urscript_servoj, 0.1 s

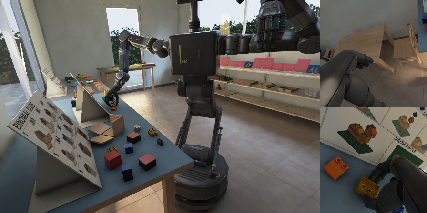R joints 34 111 -90 122 3 -36 126, 216 -561 759, 0 0 -100, 71 -71 0, 30, tips 15 23 124, 24 68 126, 7 69 125, -10 40 66, -22 39 60. L joints 87 77 -38 123 86 -102 42, 375 341 1128, 0 0 -100, -100 0 0, 96, tips 15 12 123, 21 -106 124, 4 -106 125, -13 -107 122, -28 -104 102. Torso joints 253. Base. Camera 1079 309 1146, -82 -45 -34, -46 89 -6
servoj([0.5944, 1.9379, -1.5715, 2.1304, 0.0441, -0.6309, 2.1990]) # right
rq_move(174) # right
set_thumb([0.015, 0.023, 0.124]) # right
set_index([0.024, 0.068, 0.126]) # right
set_middle([0.007, 0.069, 0.125]) # right
set_ring([-0.010, 0.040, 0.066]) # right
set_little([-0.022, 0.039, 0.060]) # right
servoj([1.5132, 1.3386, -0.6681, 2.1538, 1.5053, -1.7729, 0.7312]) # left
rq_move(0) # left
set_thumb([0.015, 0.012, 0.123]) # left
set_index([0.021, -0.106, 0.124]) # left
set_middle([0.004, -0.106, 0.125]) # left
set_ring([-0.013, -0.107, 0.122]) # left
set_little([-0.028, -0.104, 0.102]) # left
set_torso([0.253])
set_base([0.000, 0.000, 0.0000])

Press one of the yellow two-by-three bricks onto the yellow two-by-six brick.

rq_move(218) # right
set_thumb([0.015, 0.024, 0.124]) # right
set_index([0.024, 0.067, 0.126]) # right
set_middle([0.006, 0.068, 0.125]) # right
set_ring([-0.010, 0.040, 0.067]) # right
set_little([-0.021, 0.039, 0.060]) # right
set_base([0.000, 0.000, -0.0003])
